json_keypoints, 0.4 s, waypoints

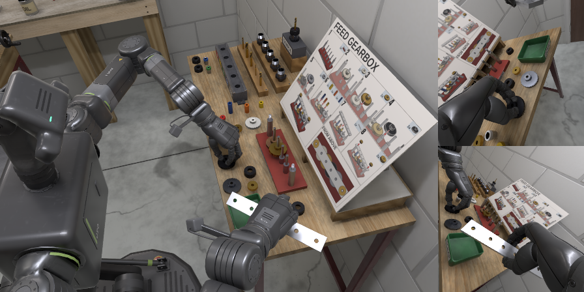R 508 -107 138, 25 28 -93, 62 69 37, 26, tips 15 25 124, 24 66 125, 6 67 125, -10 43 56, -22 42 51. L 437 172 32, 0 0 -100, -82 57 0, 10, tips 16 -33 124, 24 -57 125, 6 -59 125, -10 -43 56, -22 -42 51. Base. Camera 404 -448 782, 2 67 -74, 98 -14 -10
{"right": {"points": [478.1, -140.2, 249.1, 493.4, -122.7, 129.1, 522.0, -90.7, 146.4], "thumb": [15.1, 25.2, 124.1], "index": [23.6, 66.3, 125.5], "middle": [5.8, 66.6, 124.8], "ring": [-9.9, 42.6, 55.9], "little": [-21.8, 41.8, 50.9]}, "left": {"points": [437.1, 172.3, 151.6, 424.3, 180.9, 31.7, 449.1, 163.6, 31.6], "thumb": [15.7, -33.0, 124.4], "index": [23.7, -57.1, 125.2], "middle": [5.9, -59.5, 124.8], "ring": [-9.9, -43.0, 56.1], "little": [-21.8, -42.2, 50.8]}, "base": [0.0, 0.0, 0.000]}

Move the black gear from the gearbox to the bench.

{"right": {"points": [478.0, -140.1, 249.6, 497.8, -117.4, 132.4, 517.3, -95.7, 144.1], "thumb": [17.6, 50.0, 116.2], "index": [22.5, 54.3, 122.6], "middle": [5.2, 55.8, 120.9], "ring": [-10.1, 42.9, 55.8], "little": [-21.5, 41.7, 50.9]}, "left": {"points": [437.7, 171.4, 150.5, 429.1, 177.1, 30.6, 445.5, 165.7, 30.5], "thumb": [16.4, -47.1, 120.1], "index": [22.5, -51.7, 123.2], "middle": [5.9, -52.4, 121.7], "ring": [-10.0, -43.2, 56.1], "little": [-21.4, -42.2, 50.7]}, "base": [-0.1, 0.0, 0.000]}
